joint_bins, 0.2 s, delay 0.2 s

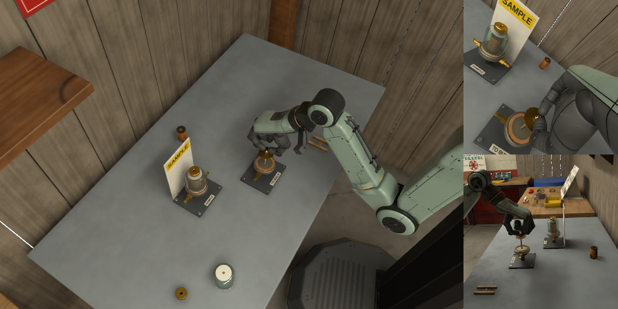R joints 20 -1 137 3 -99 -3, 484 -113 119, 0 0 -100, 97 -26 0, 0, tips 23 42 128, 25 66 130, 8 53 78, -13 51 69. Torso joints 681. Camera 414 503 974, 16 -55 -82, -96 -27 0

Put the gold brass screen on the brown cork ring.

128 128 128 128 129 128 0 128 128 128 128 128 128 128 128 128 128 128 128 128
